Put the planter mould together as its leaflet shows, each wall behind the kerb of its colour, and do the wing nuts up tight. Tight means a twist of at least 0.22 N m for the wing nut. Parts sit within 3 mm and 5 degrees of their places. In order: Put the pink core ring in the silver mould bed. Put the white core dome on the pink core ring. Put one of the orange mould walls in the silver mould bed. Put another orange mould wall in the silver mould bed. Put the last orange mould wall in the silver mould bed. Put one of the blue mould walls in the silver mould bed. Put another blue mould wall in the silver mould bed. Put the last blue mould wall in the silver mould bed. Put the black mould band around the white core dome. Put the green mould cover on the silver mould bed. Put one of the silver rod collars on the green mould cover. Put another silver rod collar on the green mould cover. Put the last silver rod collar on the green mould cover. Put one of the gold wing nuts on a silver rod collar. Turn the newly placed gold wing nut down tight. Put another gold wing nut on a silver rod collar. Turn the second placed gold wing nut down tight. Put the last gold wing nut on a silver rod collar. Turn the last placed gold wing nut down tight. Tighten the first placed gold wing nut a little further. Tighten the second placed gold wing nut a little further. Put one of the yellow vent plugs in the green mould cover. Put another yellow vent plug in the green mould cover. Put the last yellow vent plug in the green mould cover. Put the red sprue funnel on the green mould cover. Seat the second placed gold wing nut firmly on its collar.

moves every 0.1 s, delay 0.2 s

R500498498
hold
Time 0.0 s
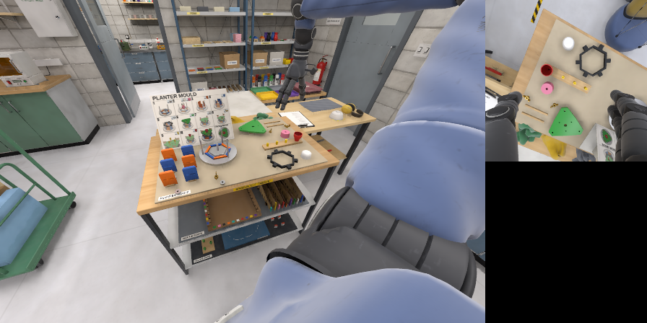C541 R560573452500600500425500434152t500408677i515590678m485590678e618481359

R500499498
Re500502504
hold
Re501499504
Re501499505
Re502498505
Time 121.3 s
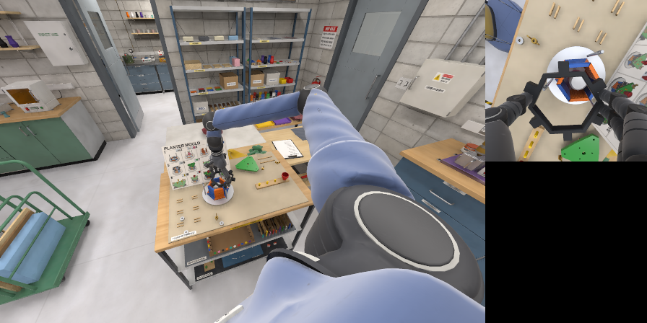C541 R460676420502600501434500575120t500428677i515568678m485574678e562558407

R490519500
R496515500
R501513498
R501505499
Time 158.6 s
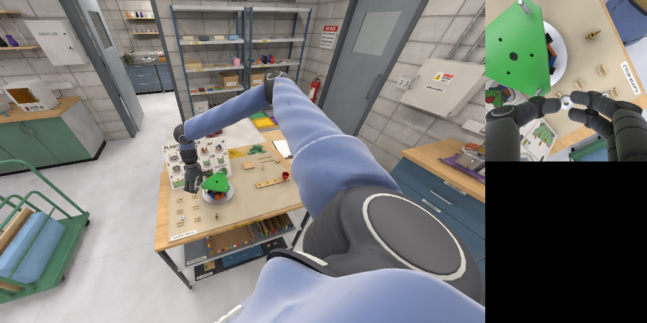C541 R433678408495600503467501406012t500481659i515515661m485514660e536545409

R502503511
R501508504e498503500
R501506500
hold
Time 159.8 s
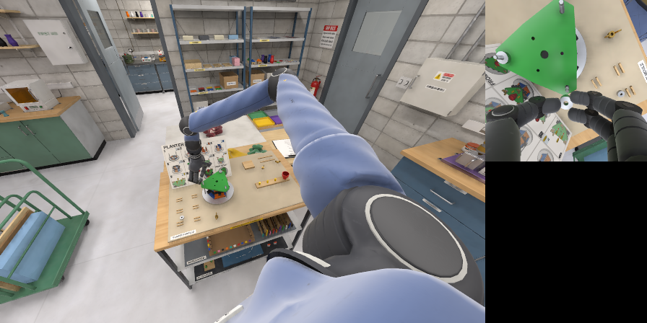C541 R435677417495600504467502406011t500480660i515515660m485514660e537544409

R506503496
R505505496
R503505497
R501505498
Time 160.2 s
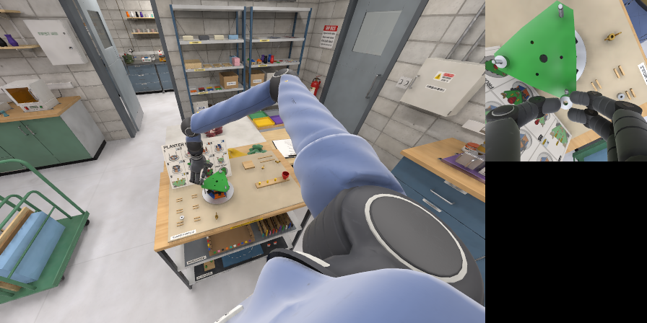C541 R437679416495600504467502406011t500480660i515515660m485513660e538545409

R499503498
R499503498
R500503499
R501504499
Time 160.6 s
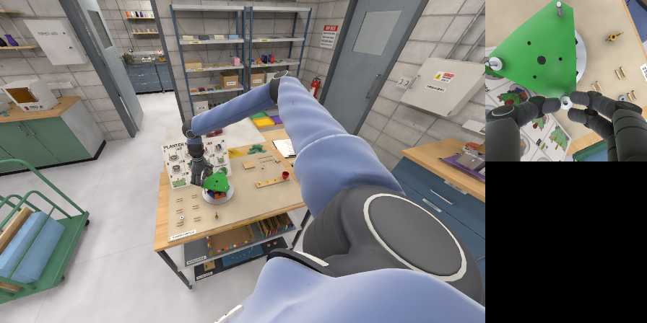C541 R437681416495600504467502406011t500480660i515515659m485513659e538546409

hold
Rt500506497m500498499
hold
hold
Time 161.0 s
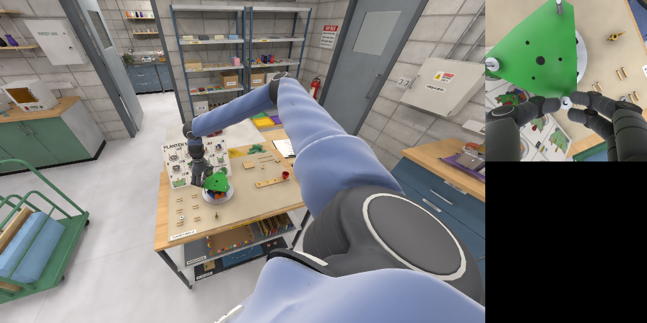C541 R437682416496600504467502406011t500480660i515515659m485513659e538547409

R500503498
R500509498
R500511499
R500509499
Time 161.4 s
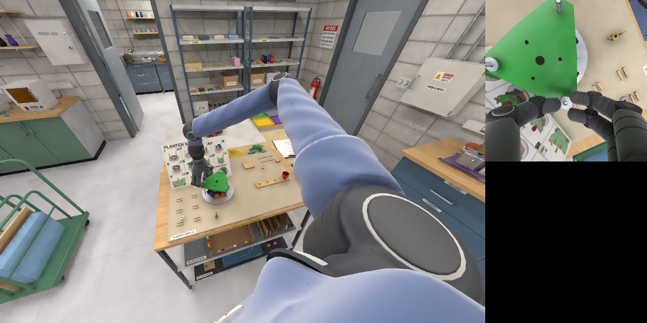C541 R437684416495600504467502406011t500480660i515515660m485513659e538549409

R500504498
hold
hold
Rt500502499i500498499m500498499
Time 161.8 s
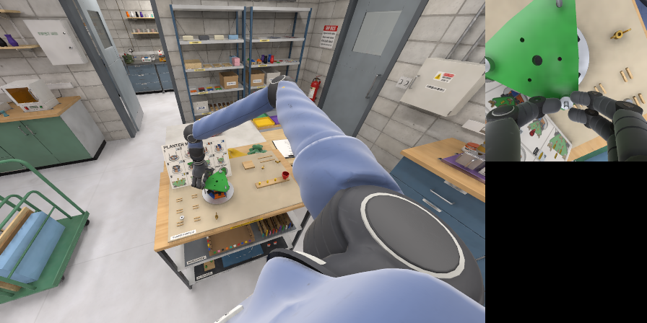C541 R437687416496600504467502406012t500481659i515515660m485514660e537550409

R500499498t500500501i500499500m500499500
Rt500498500i500502500m500502500
Rt500497500i500503500m500503500
R500498498t500495500i500505500m500505500
R499494498t500495500i500506500m500507500
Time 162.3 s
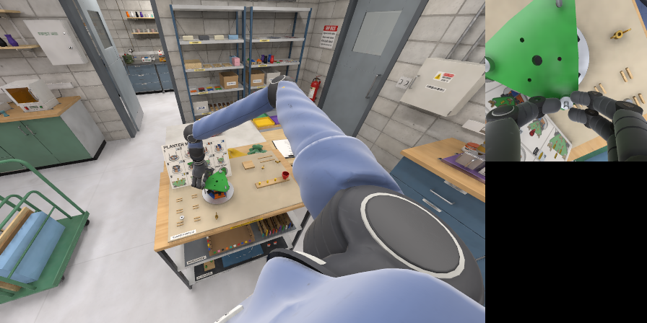C541 R438687416496600504467502406015t500479659i515517660m485516660e537550409

R499486497t500497500m500506500
R498479496500499500500t500499499e502489500
R495479490500495500500
R491483484500488499500t500501500
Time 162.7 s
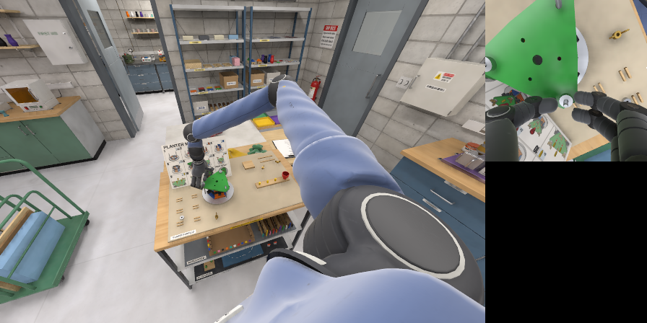C541 R437684416495600504467502406025t500475659i515522660m485522660e538547409

R486494477501475498500
R482503473501464498500e473494498
R482509472501459498500
R484508474501457498500
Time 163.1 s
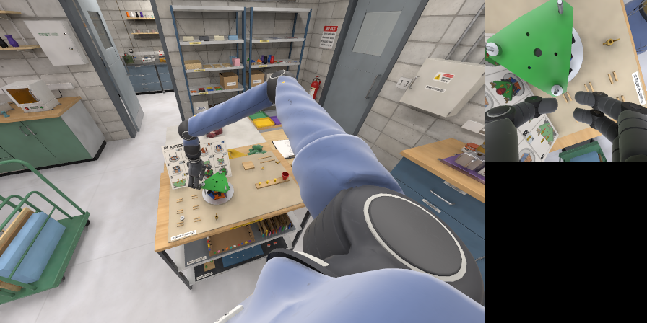C541 R431680407496600503502503400025t500476659i515523660m485523660e530544409

R485507475501456498500e472495497
R486508476500456498500e471494496
R486507477500456499500e481508498
R487508477500456499500e483515498
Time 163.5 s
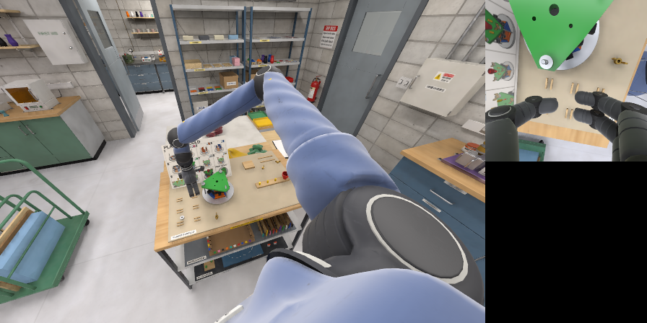C541 R426684397497600503557504418024t500476659i515523660m485523660e518541407

R487508477500456499500
R485509476500456499500e477509496
R484509474500456499500e478515496
R484512473500457499500e476512495
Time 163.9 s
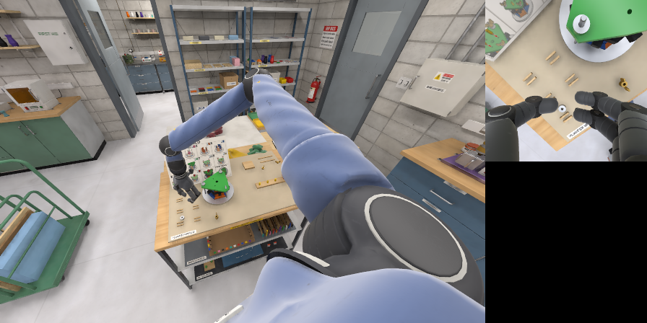C541 R420688388498600501596502472024t500476659i515523660m485523660e509544406

R483517474500461500500e469506492
R485523476500467500500e474518493
R490525483500481500500e488532498
R497524491500494500500e496530499
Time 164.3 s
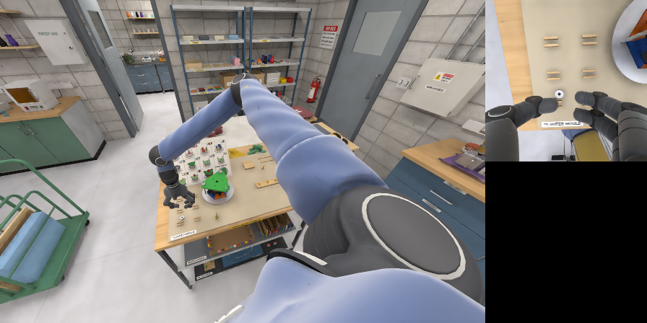C541 R413696377499600500594500533024t500476659i515523660m485523660e498550403

R499516497
R500512497
R500505498
R500501498
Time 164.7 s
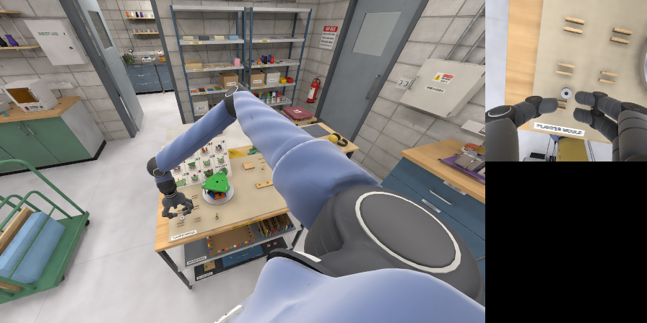C541 R411706374500600500590500543024t500476659i515523660m485523660e496559402

hold
hold
R500498499
hold
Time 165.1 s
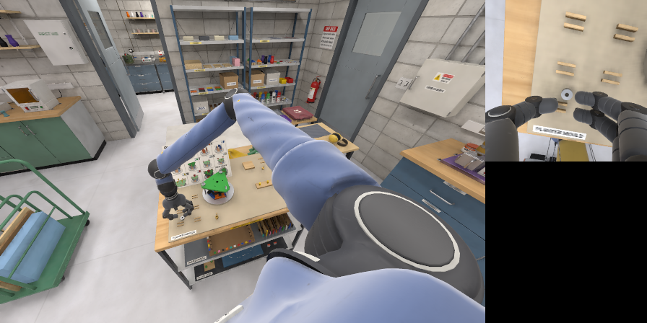C541 R411707374500600500590500543024t500476659i515523660m485523660e496559402

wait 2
R500505499t500496500i500504500m500504500
R500512500
R500513500
R500510500
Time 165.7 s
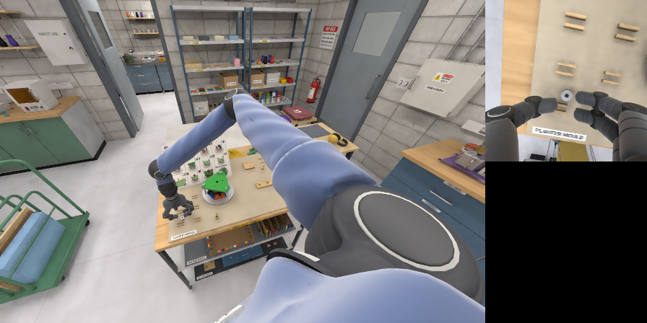C541 R411709374500600500590500543030t500473659i515525660m485526660e495561402

R500509499
R500508498
R500504498
hold
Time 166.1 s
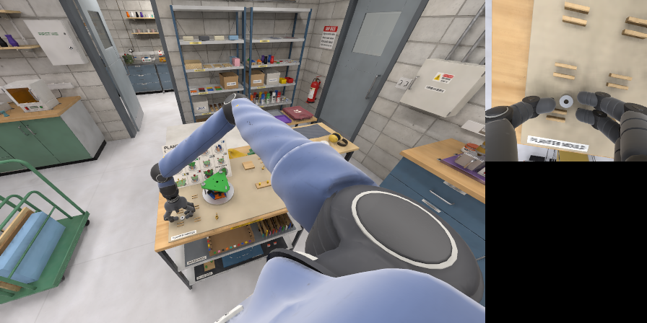C541 R411715375500600500590500543032t500472659i515527660m485527660e495564401

hold
Rt500507500i500496500m500496500
Ri500495500m500495500
Ri500495500m500495500
Rt500503500i500495500m500495500
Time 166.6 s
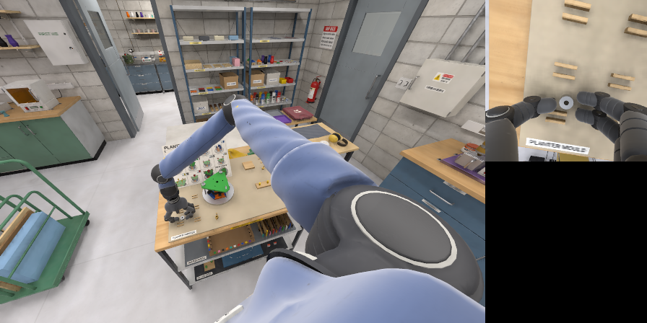C541 R411715375500600500590500543024t500477659i515524660m485524660e495565402

Ri500495500m500495500
Rt500502500i500495500m500495500
Rt500503500i500495500m500495500
Rt500504500i500495500m500495500
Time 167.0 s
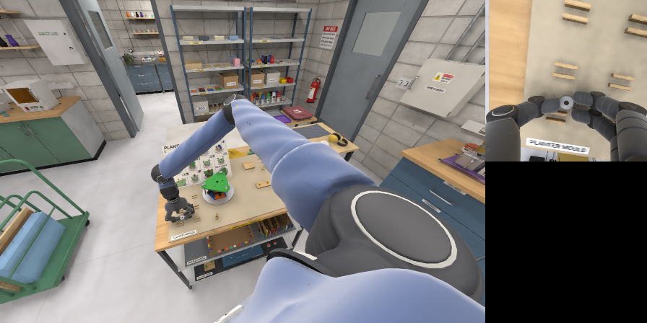C541 R411715375500600500590500543016t500480659i515518660m485518660e495565402

Rt500499500i500495500m500495500
Ri500500499m500495500
Rt500502498i500498498m500499499
Rt500505497i500498498m500499498
Rm500500499
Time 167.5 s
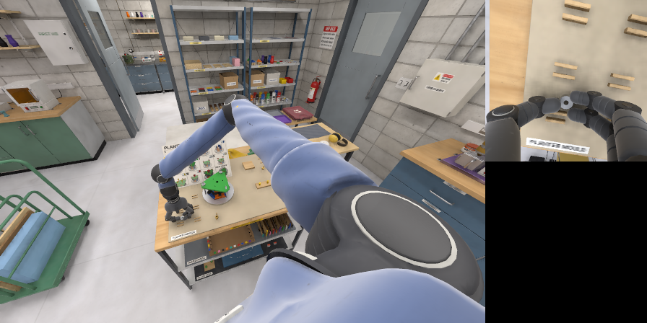C541 R411715375500600500590500543012t500480659i515515660m485513661e495565402

Rm500499499
Ri500496499
hold
Ri500496498
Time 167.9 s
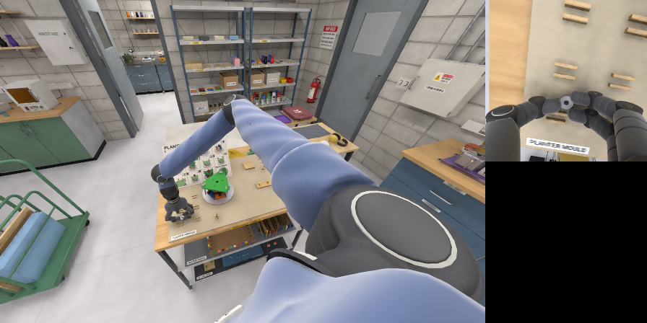C541 R411715375500600500590500543012t500481659i515516660m485514660e495565402

R500498499m500498499
R500491499
R500484499
R500483498
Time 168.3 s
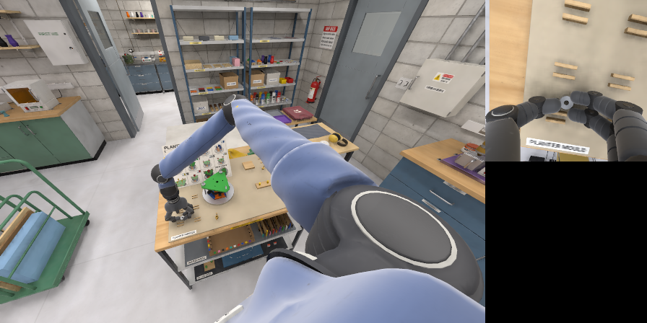C541 R411713375500600500590500543012t500481659i515516660m485514660e495564402

R501487498t500505498
R500492499
Ri500495497
Rm500497498
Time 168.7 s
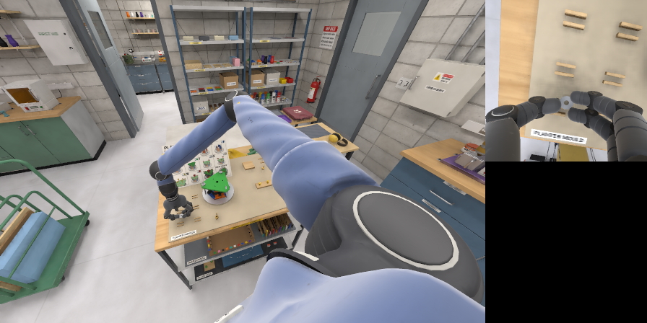C541 R411708375499600500590500543012t500481659i515516660m485514660e496561402

hold
R501497499
R505491501
R511484504
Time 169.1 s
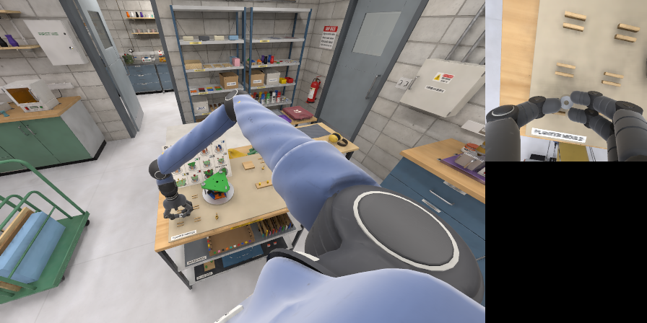C541 R411708375500600500590500543012t500481659i515516660m485514660e496560402

R521481508
R531480513e533484509
R539478519501500500500e542481510
R545476521e548482509
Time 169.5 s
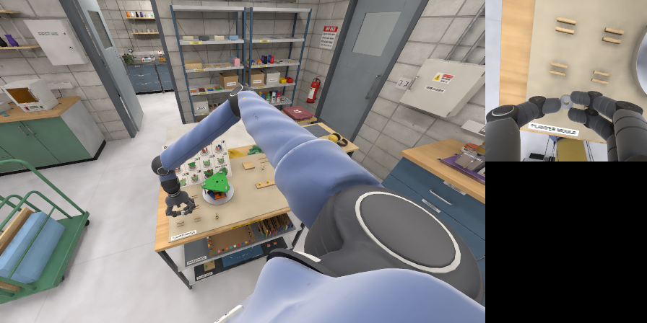C541 R418702378499600501590500543012t500481659i515516660m485514660e507554405

R547475522501500500500e554482508
R548474522e555484505
R548474522501500499500e553482502
R547475521
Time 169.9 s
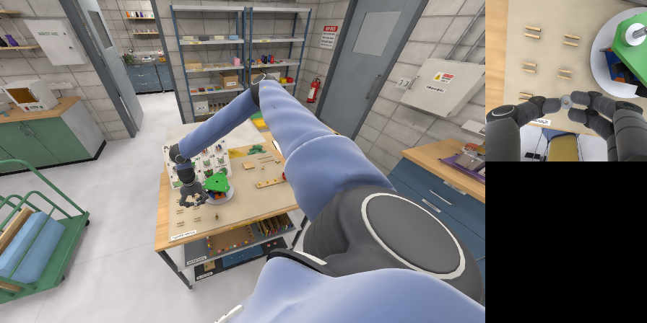C541 R437692388498600502590501543012t500481659i515516660m485514660e530546409

R546473522501500499500
R546475521
R541477519501500500500e556502494
R535481516e549508493
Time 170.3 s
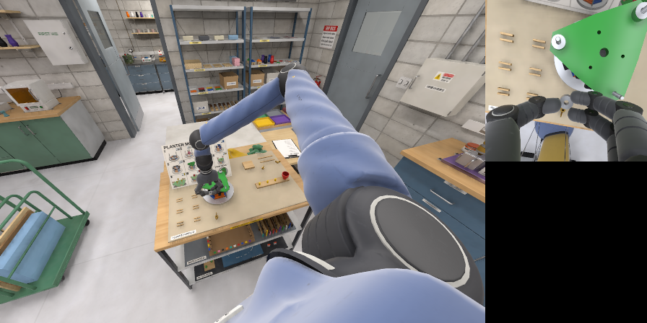C541 R458680398498600504590500543011t500481659i515516660m485514660e555539407

R527490512
R518498508
R508504504
R503508500e504512500
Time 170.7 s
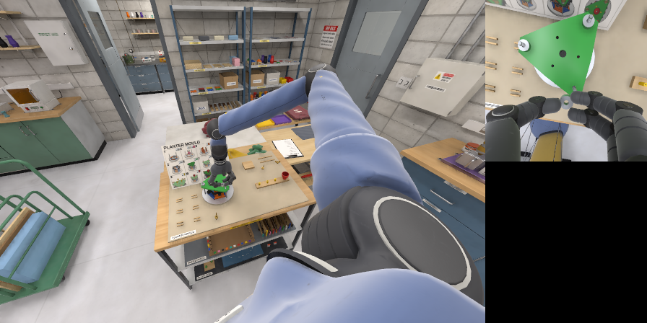C541 R471674405498600504590500543011t500481659i515516660m485514660e570541405

R500505499e501510501
R501501499e502505500
Re500501500
hold
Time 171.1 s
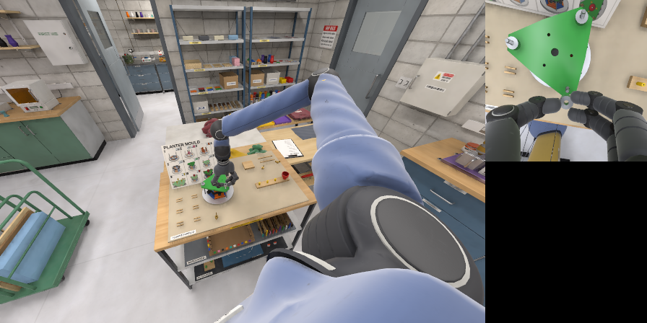C541 R473678406498600504590500543011t500481659i515516660m485514660e571544405

hold
hold
hold
hold
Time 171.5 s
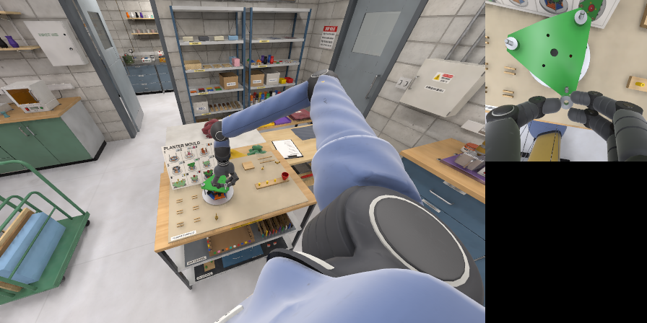C541 R473679406498600504590500543011t500481659i515516660m485514660e571545405

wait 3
R498500501
R497501504501500500500
R497503505
R498504504
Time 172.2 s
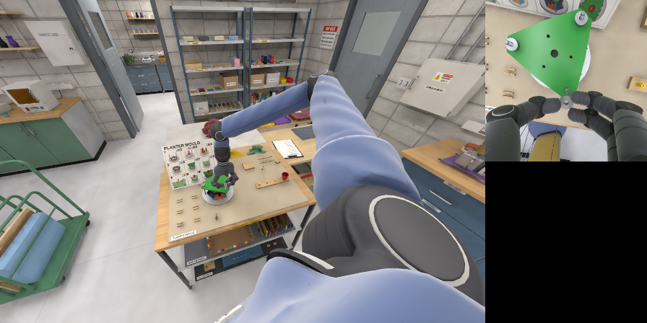C541 R473679407498600505590499543011t500481659i515516660m485514660e570545405

R499504501
R500504499
R500503498
R500502498
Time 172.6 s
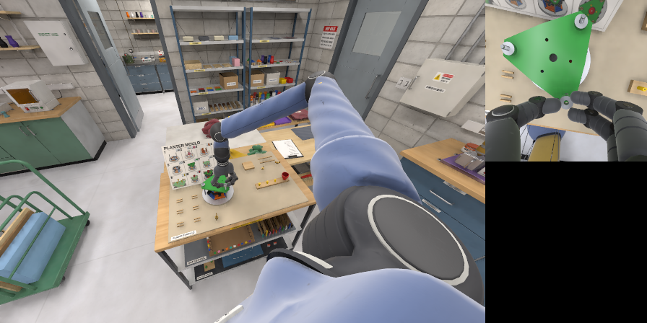C541 R472682409498600505590499543011t500481659i515516660m485514660e570546406

R500503498
R500503498
R500501498
R500499499
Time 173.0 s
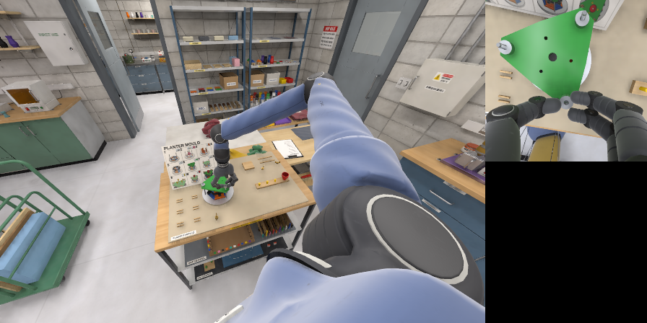C541 R472684408498600505590499543011t500481659i515516660m485514660e569547406

hold
hold
R500504498
R500509498i500494497m500498500
R500510499
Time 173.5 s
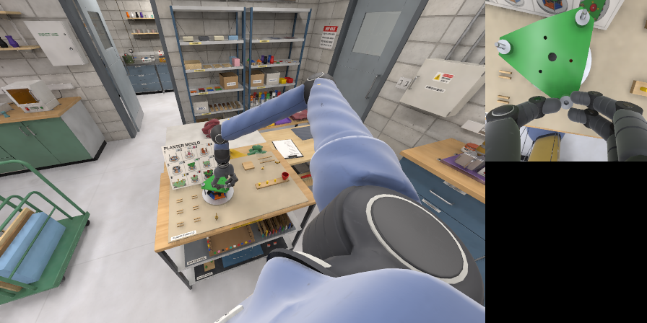C541 R472685409498600505590499543011t500481659i515516660m485514660e569548406

R500508499
R500504498
R500500498
hold
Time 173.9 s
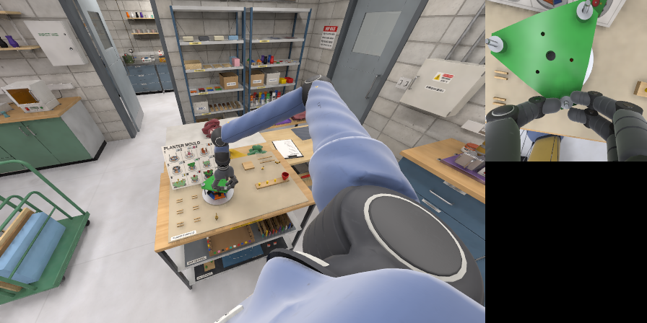C541 R472689408499600505590499543011t500481659i515516660m485514660e568550406

hold
Rt500503498i500497498m500499499
R500498499t500501500i500499500m500499500
Rt500498500i500502500m500502500
Rt500497500i500503500m500503500
R500497498t500495500i500505500m500505500
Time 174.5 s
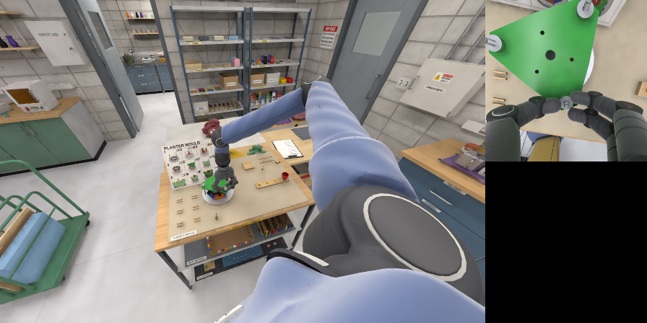C541 R472689409498600505590499543012t500480659i515516660m485514660e568550406

R499494498t500496500i500506500m500508500
R499487496
R498480493
R494480485500502500500
